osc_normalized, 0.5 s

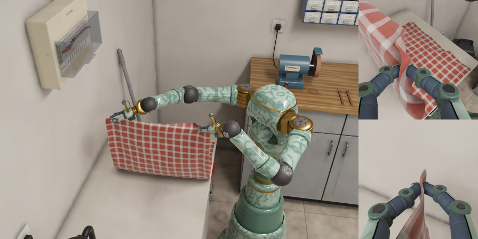R 668 -323 1233, 92 -29 -25, -30 -95 0, 0, tips 0 -1 96, 0 6 98. L 385 -48 1236, 4 -88 -47, -100 -5 0, 0, tips 0 -7 94, 0 -13 96. Camera 1179 923 2169, -46 -67 -58, -82 57 -1

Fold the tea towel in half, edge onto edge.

[0.000, 0.000, 0.000, 0.000, 0.000, 0.000, 1.00, 0.000, 0.000, 0.000, 0.000, 0.000, 0.000, 0.000, 0.000, 0.000, 0.000, 0.000, 0.000, 1.00, 0.000, 0.000, 0.000, 0.000, 0.000, 0.000]
